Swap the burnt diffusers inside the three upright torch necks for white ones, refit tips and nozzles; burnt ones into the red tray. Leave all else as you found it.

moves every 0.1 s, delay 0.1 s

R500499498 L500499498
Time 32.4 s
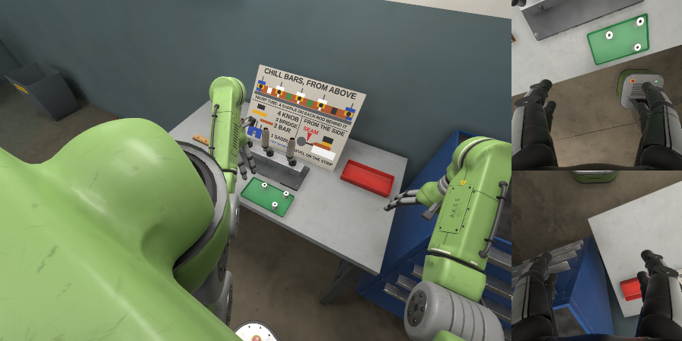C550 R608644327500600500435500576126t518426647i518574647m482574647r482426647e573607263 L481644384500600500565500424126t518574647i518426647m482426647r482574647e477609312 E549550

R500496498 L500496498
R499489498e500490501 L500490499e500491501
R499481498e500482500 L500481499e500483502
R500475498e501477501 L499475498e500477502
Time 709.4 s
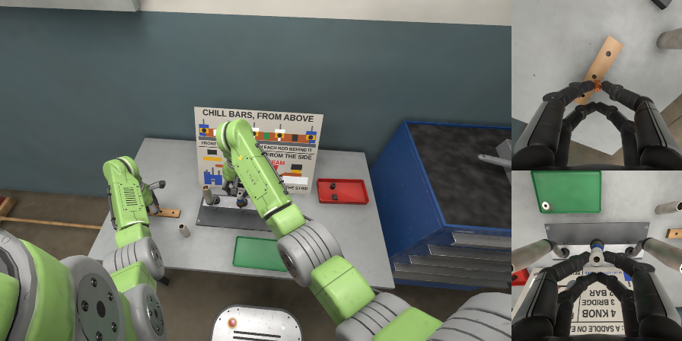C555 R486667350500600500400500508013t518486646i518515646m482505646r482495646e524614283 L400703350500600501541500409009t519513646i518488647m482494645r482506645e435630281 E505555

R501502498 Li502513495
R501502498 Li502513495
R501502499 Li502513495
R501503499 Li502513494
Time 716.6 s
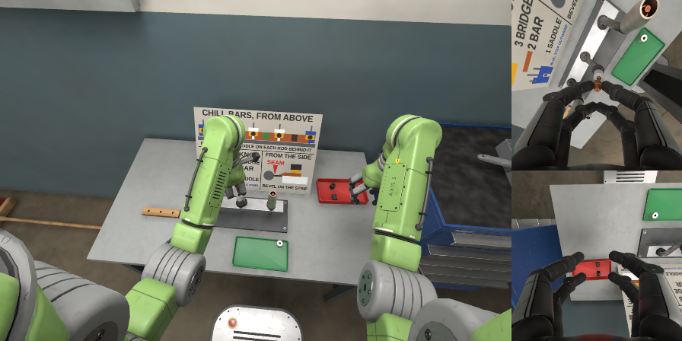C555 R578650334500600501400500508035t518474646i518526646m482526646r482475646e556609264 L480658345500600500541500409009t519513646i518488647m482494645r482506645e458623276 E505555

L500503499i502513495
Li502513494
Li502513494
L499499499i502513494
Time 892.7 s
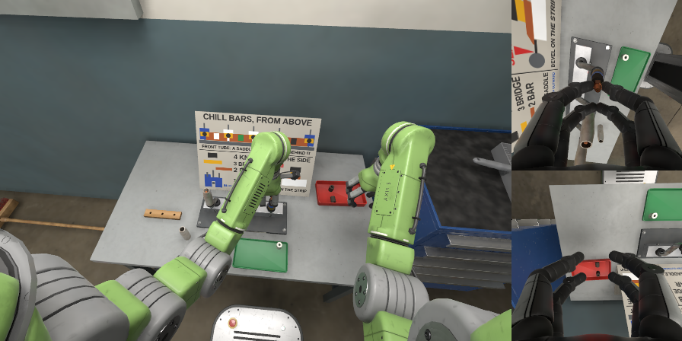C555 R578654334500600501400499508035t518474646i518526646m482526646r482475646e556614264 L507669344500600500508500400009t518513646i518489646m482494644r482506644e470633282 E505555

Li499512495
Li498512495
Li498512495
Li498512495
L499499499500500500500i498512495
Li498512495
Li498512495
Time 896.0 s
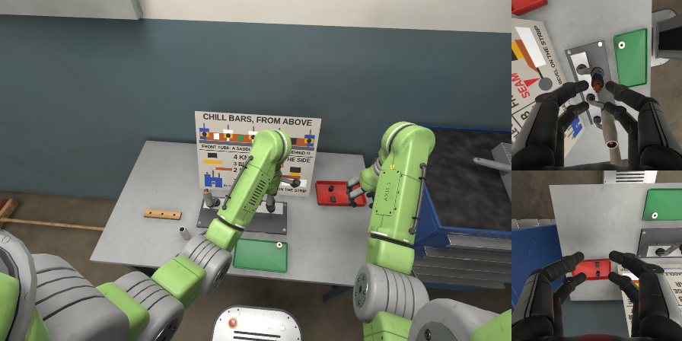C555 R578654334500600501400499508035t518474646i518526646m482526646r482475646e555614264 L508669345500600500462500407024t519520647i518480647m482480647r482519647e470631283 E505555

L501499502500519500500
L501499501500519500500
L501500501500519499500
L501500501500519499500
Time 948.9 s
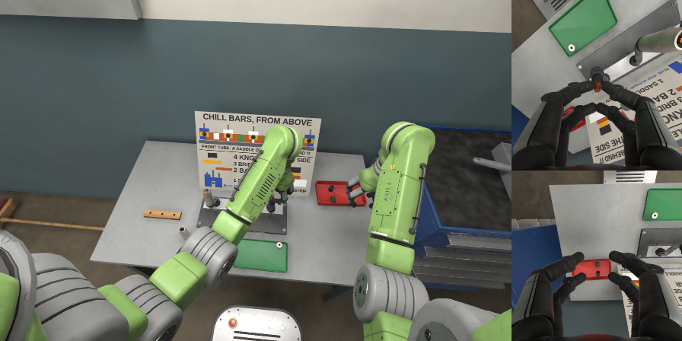C555 R578655334500600501400499508035t518474646i518526646m482526646r482475646e555614263 L515669347500600499420500561009t519513646i518488646m482494643r482506643e473625285 E505555

L497499500500481500500
L497499500500481500500
L497499500500481500500
L497499500500481500500
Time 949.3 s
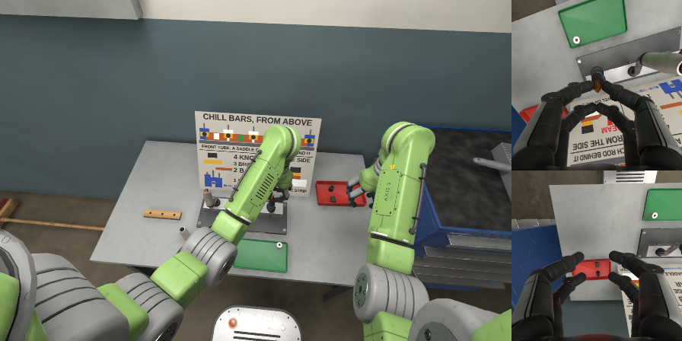C555 R578654334500600501400499508035t518474646i518526646m482526646r482475646e556614263 L514669348500600500406500535009t519513646i518488646m482494643r482506643e473626285 E505555

L497499500500481499500
L497499499500481499500
L496499499500481500500
L496499499500481500500
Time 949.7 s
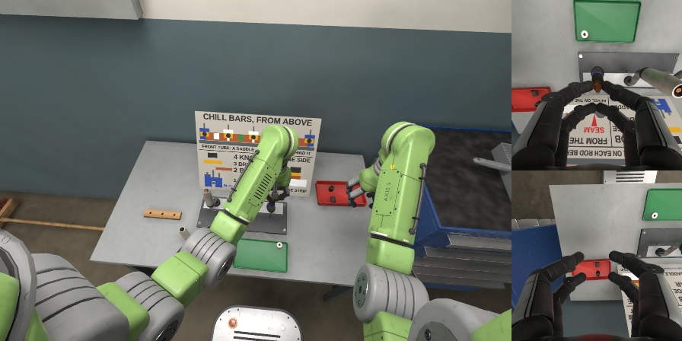C555 R578654334500600501400499508035t518474646i518526646m482526646r482475646e556614263 L513669348501600500400501507009t519513646i518488646m482494643r482506643e473627285 E505555

L496500499500480500500
L496499499500480500500
L496499499500481500500
L497500499500481500500
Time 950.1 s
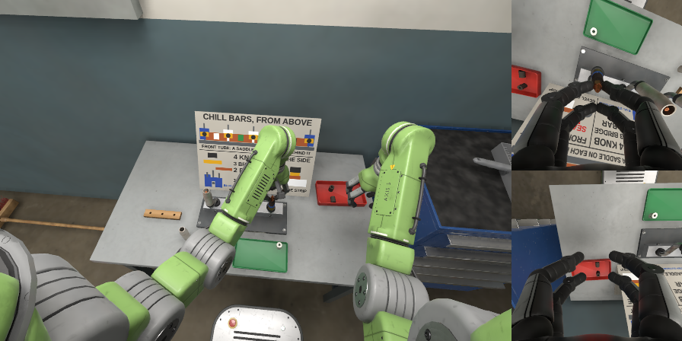C555 R578654334500600501400499508035t518474646i518526646m482526646r482475646e555614264 L511668348501600500403501477009t519513646i518488646m482494643r482506643e472628285 E505555

L497499498500481500500
L496499498500481500500
L497500498500481500500
L497500497500481500500
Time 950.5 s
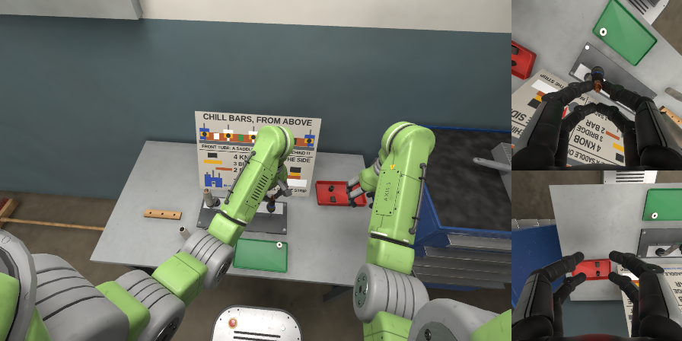C555 R578654334500600501400499508035t518474646i518526646m482526646r482475646e556614264 L510668348501600500413501450009t519513646i518488646m482494643r482506643e471629285 E505555

L497499497500481500500
L497499497500481500500
L497499497500481500500
L497499497500481500500
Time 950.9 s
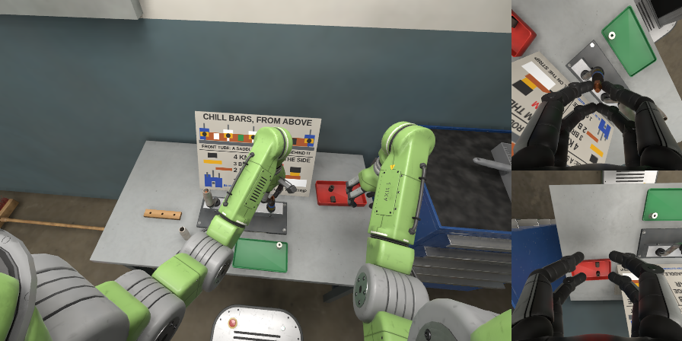C555 R578654334500600501400499508035t518474646i518526646m482526646r482475646e555614264 L509668347501600500431500427009t519513646i518488646m482494643r482506643e471630284 E505555

L498499497500481500500
L498500496500481500500
L498499496500481500500
L498499496500481500500
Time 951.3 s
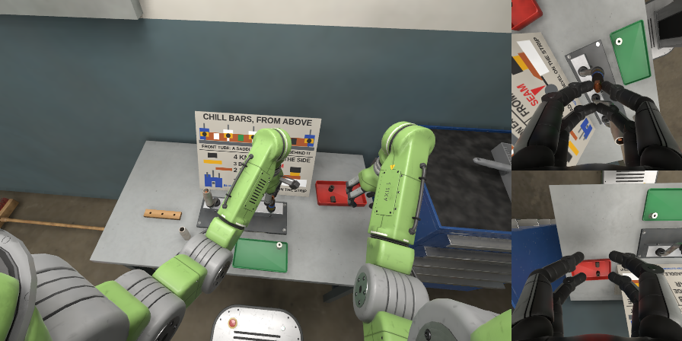C555 R578654334500600501400499508035t518474646i518526646m482526646r482475646e555614264 L508669346500600500455500411009t519513646i518488646m482494643r482506643e470632283 E505555

L498499496500481500500
L498499496500481500500
L498499496500481500500
L499499497500482500500
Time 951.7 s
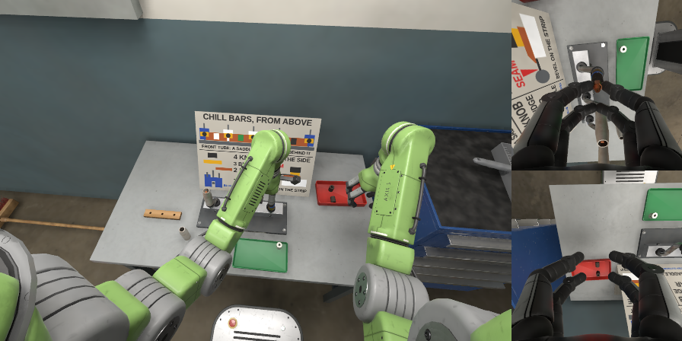C555 R578655334500600501400499508035t518474646i518526646m482526646r482475646e555614263 L507668344500600500483500401009t519513646i518488646m482494643r482506643e470633282 E505555

L499500497500485500500
L500500497500490500500
L500499498500495500500
hold
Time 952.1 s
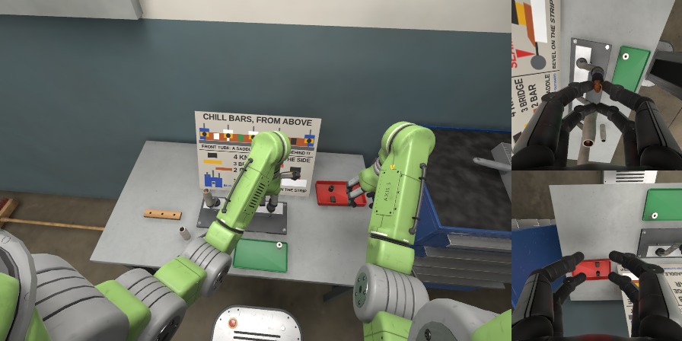C555 R578654334500600501400499508035t518474646i518526646m482526646r482475646e555614264 L507668343500600500506500400009t519513646i518488646m482494643r482506643e470633282 E505555

hold
L499499499500500500500
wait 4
L499498499
L499497499
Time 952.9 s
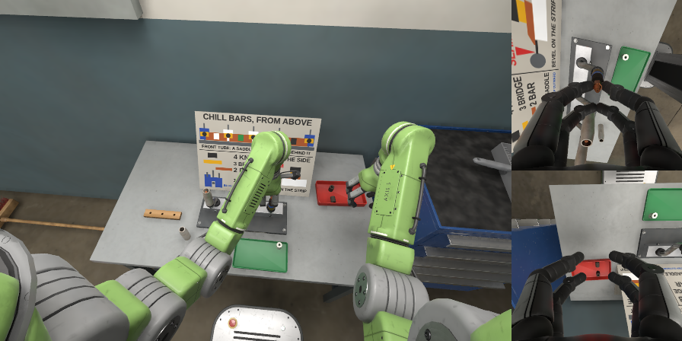C555 R578654334500600501400499508035t518474646i518526646m482526646r482475646e555614264 L507668343500600500507500400009t519513646i518488646m482494643r482506643e470633282 E505555

hold
L499497499
L499497499
L499497499
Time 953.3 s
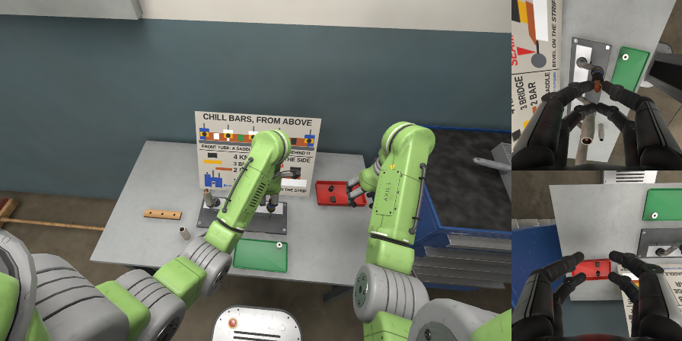C555 R578654334500600501400499508035t518474646i518526646m482526646r482475646e555614264 L507667343500600500507500400009t519513646i518488646m482494643r482506643e470633282 E505555

L499497499
L499496499
L499497499
hold
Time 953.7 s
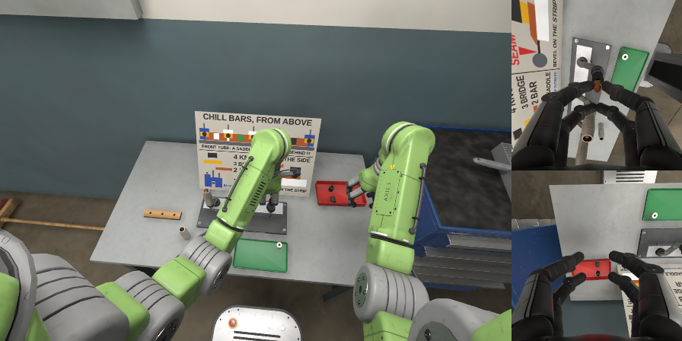C555 R578655334500600501400499508035t518474646i518526646m482526646r482475646e555614264 L507666343500600500507500400009t519513646i518488646m482494643r482506643e470632282 E505555

hold
L499495499
L498490499
L495486499
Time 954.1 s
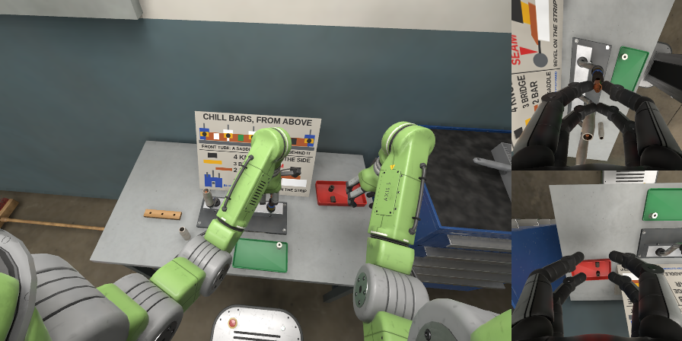C555 R578655334499600501400499508035t518474646i518526646m482526646r482475646e555614263 L507665343500600500507500400009t519513646i518488646m482494643r482506643e470631282 E505555

L492484499
L487484500
L483485501
L478486501
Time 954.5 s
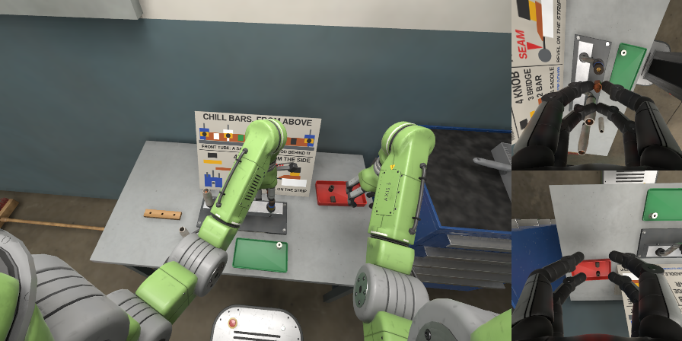C555 R578655334499600501400499508035t518474646i518526646m482526646r482475646e555614264 L503658344500600500507500400009t519513646i518488646m482494643r482506643e468625281 E505555

L474487501
L471489501
L468491502
L465492502
